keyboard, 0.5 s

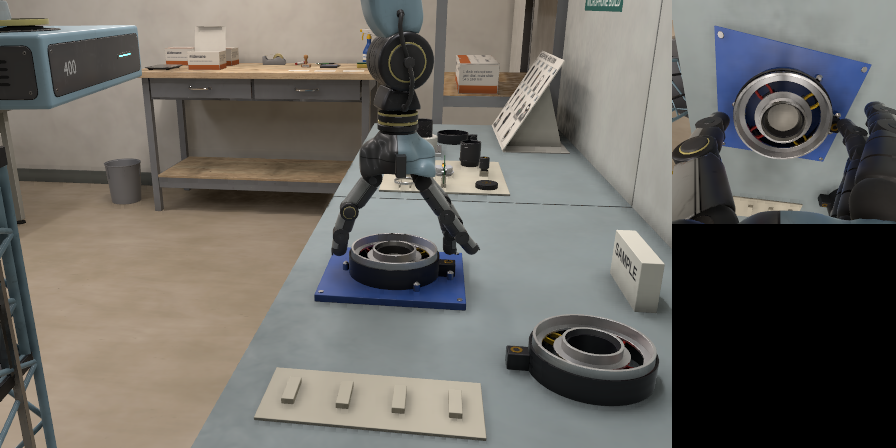R 90 351 939, 0 100 0, 100 0 0, 150, tips 0 -88 176, 30 109 168, 0 86 178, -30 113 166. Base. Camera 413, 0 32 95, 100 1 0

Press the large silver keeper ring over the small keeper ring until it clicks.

> r23 s1 x1 index 0 8 -6 middle 0 -1 0 ring 0 3 -2
